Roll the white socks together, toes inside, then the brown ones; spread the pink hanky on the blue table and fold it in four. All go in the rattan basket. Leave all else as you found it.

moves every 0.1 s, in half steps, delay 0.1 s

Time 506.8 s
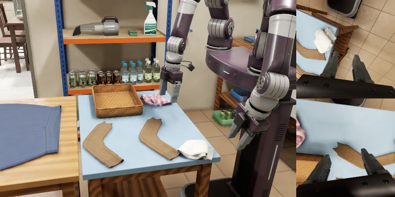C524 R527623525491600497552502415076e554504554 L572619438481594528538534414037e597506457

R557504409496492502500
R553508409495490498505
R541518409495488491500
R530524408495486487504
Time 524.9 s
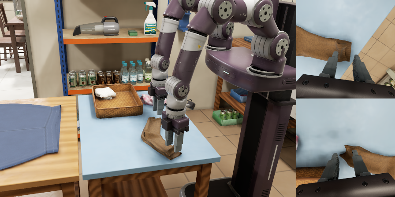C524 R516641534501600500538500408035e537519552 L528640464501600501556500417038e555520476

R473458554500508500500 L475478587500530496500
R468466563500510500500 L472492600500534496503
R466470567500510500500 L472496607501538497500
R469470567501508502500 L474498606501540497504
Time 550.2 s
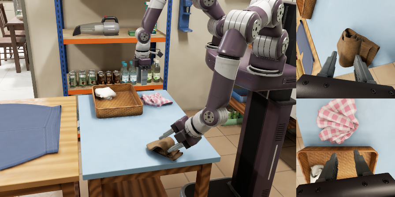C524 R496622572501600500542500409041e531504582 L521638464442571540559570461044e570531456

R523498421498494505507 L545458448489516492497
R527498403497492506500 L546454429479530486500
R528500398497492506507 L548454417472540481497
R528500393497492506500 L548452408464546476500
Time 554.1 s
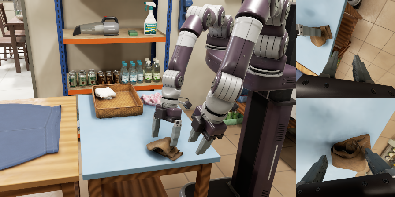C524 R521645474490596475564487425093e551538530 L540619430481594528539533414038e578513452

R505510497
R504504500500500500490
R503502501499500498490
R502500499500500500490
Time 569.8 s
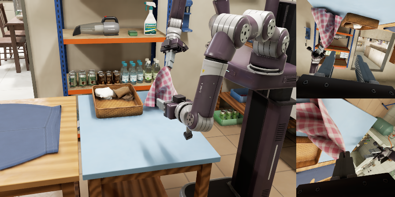C524 R526594556490573433575462447002e552487597 L520606487462514592407500462050e561534451

R485420447502484483500
R485422447507484484500
R484426445516486487500
R482428442519488489500
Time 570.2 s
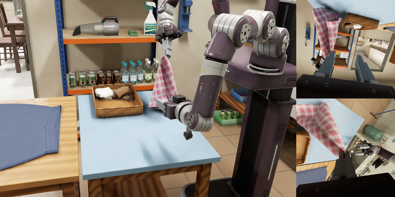C524 R523578545505577436576455453002e560479592 L519606487462514592408500462050e561534451

R480434438524492494500
R476440436526494497500
R475444438525500500500
R478448444524506503500
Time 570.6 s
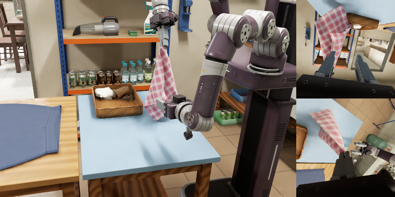C524 R518565531512587452577461449002e564477586 L520606487462514592408500462050e561534451

R481456453519508506500
R485466465515508506500
R491478480507506505500
R497488490504502503500
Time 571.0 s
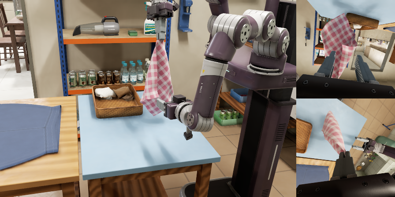C524 R514557521507593464575471441002e564478580 L520606487462514592408500462050e561534451

R499494498
hold
hold
hold
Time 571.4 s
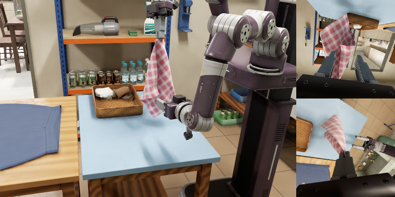C524 R514556520506593465575472440002e564478579 L520606487462514592408500462050e561534451

hold
hold
R504498503
hold
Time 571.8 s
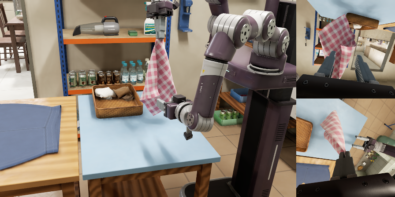C524 R514556520506593465575472440002e564478579 L520606487462514592408500462050e561534451

hold
hold
hold
hold
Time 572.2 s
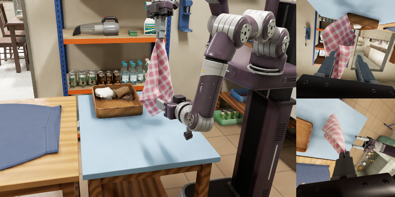C524 R514556520506593465575472440002e564478579 L520606487462514592408500462050e561534451

hold
hold
hold
hold
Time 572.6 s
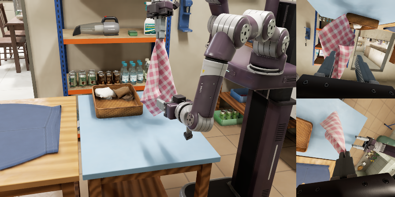C524 R514556520506593465575472440002e564478579 L520606487462514592408500462050e561534451

hold
hold
hold
hold
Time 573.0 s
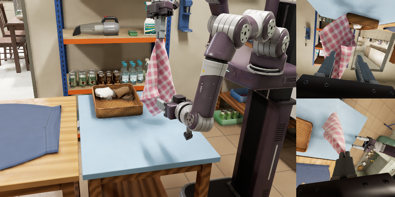C524 R514556520506593465575472440002e564478579 L520606487462514592408500462050e561534451

hold
hold
hold
hold
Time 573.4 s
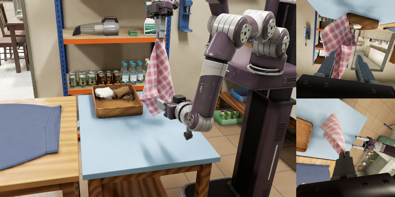C524 R514556520506593465575472440002e564478579 L520606487462514592408500462050e561534451

hold
hold
hold
hold
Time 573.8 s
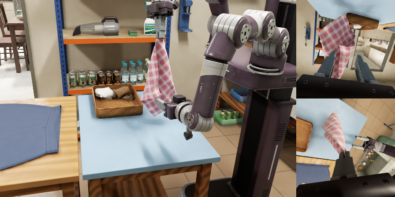C524 R514556520506593465575472440002e564478579 L520606487462514592408500462050e561534451

hold
hold
hold
hold
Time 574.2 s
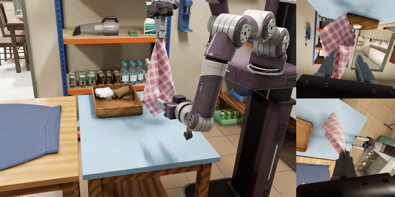C524 R514556520506593465575472440002e564478579 L520606487462514592408500462050e561534451

hold
hold
hold
hold
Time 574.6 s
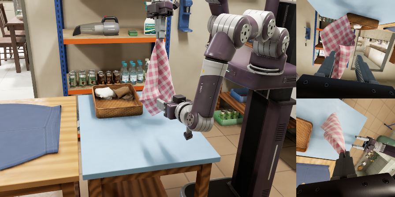C524 R514556520506593465575472440002e564478579 L520606487462514592408500462050e561534451

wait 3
R502498504501498502500
R504498503502492504500
R506500503502474508500
R510500506503454514500
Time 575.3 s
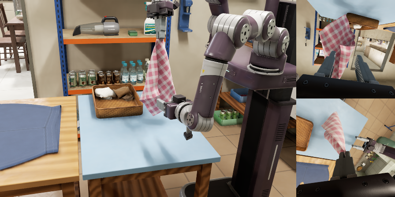C524 R514556520506594466578474444002e564478579 L520606487462514592408500462050e561534451

R515500506504440520500
R516500505506432524500
R516502505506428524500 L502498504
R512502505504436520500 L500500504501502502500
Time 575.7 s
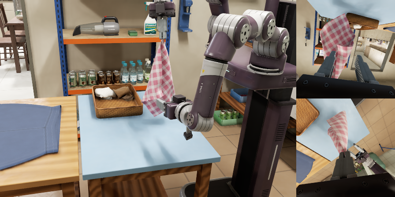C524 R517557521506596472598489483002e565478578 L520606487462514592408500462050e561534451

R509500504501448515500 L495504512503508501500
R508500502499460510500 L491506516503512501500
R508500502498464508500 L489506517503514501500
R509502504498464508500 L490508519503516501497
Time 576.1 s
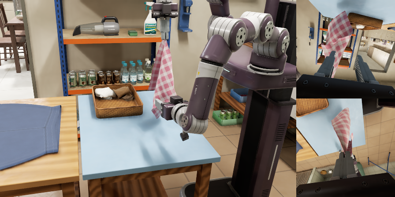C524 R519557521506597474598499519002e566478577 L518607489468512594405500468050e559537452

R512500505498450513500 L484512525503522501500
R515500503496436518500 L481516531505528502500
R514500501496430518500 L483514527505524502500
R514500501496430518500 L492508518503514501500
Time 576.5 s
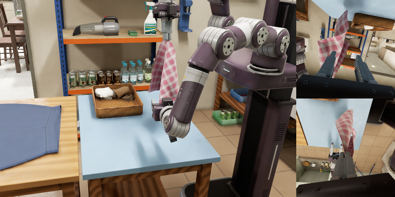C524 R521558521506597475583509555002e567477578 L515610494485509598401500485047e553545456

R514500501495434516500
R515498503496440514500
R511498503497452511500
R508500502498464508500
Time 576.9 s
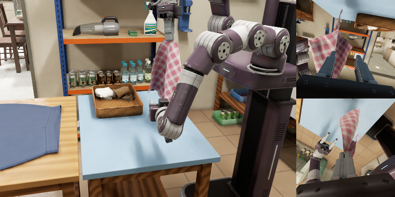C524 R523558521507597475549518585002e569477578 L514611495489508599401500489047e551548458

R505500502498478505500
R504498503497488504500
hold
hold
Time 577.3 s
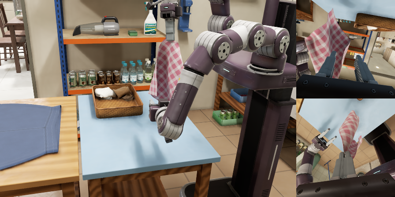C524 R524558521507596475535521591002e569477578 L514611495488508599401500488047e551548458

R502498504501500502500
hold
hold
hold
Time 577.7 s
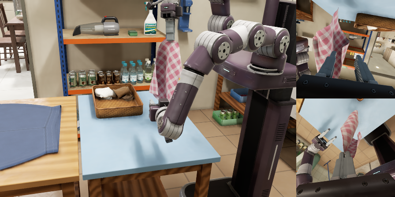C524 R524558521506597475535521591002e569476579 L514611495488508599401500488047e551548458

hold
hold
hold
hold
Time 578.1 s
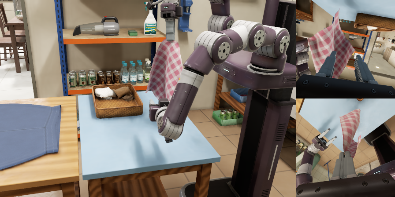C524 R524558521506597475535521591002e569476579 L514611495488508599401500488047e551548458

hold
hold
hold
hold
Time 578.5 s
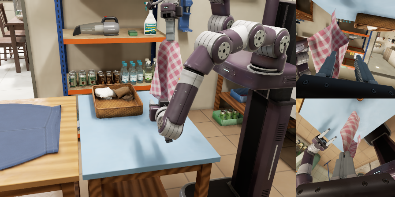C524 R524558521506597475535521591002e569476579 L514611495488508599401500488047e551548458

hold
hold
hold
hold
